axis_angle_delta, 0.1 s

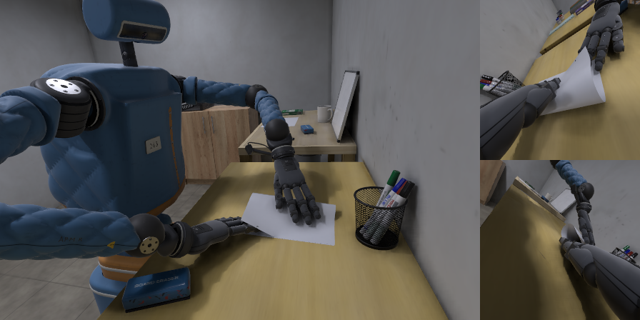R 417 -233 708, 19 26 -95, 55 77 32, 29, tips 59 103 74, 33 143 96, 6 154 101, -22 145 97. L 550 -61 744, 0 -1 -100, -44 90 -1, 28, tips 58 -103 74, 33 -143 97, 6 -153 102, -22 -144 97. Camera 615 -683 1100, -27 91 -32, 96 26 -9

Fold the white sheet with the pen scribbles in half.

right position: -0.1 -0.2 -0.3; rotation: -0.70 0.71 -0.03 1.5; gripper: 1.4; thumb: 0.0 0.1 0.0; index: 0.0 -0.1 0.1; middle: 0.0 -0.8 0.9; ring: 0.0 0.0 0.0
left position: 0.1 -0.1 -1.1; rotation: -0.89 -0.46 0.00 3.1; gripper: 2.9; thumb: 0.0 0.0 0.0; index: 0.0 0.0 0.0; middle: 0.0 0.0 0.0; ring: 0.0 0.1 0.0
